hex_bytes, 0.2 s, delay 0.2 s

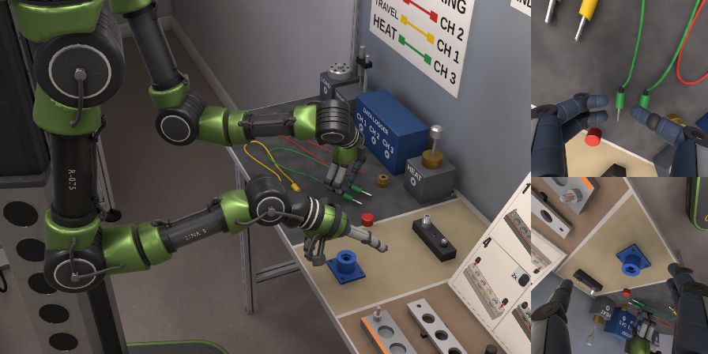R 136 879 921, 38 87 32, -91 31 27, 126, tips 0 -75 146, 12 74 147, -12 74 147. L 172 950 1214, 0 100 1, 64 0 77, 26, tips 0 22 130, 12 -21 131, -12 -21 131. Base. Camera 989, -1 60 80, 100 2 0

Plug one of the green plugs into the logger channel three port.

8008008008008008000008008008008008008008008008008027FE86F81B7F9820CAD800800800800800800800800800800800800
